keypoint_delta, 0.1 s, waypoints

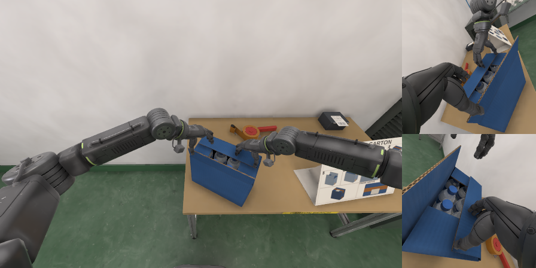R 182 549 374, -1 100 -2, -72 1 69, 70, tips 12 -2 104, 18 81 105, 4 81 105, -11 81 102, -23 81 89. L 4 470 373, 17 98 1, -83 15 -54, 70, tips 12 2 105, 17 -81 106, 3 -81 105, -10 -81 102, -23 -81 89. Base. Head 1 47. Camera 794, 0 73 68, 100 0 0

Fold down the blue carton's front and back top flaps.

R499503500499499500505501494t501500501i500501500m500500501r500500500l500500500 L507536508503499503496500498t501498500i500500499m500500500r500500500l500500500 B500500500 E499500
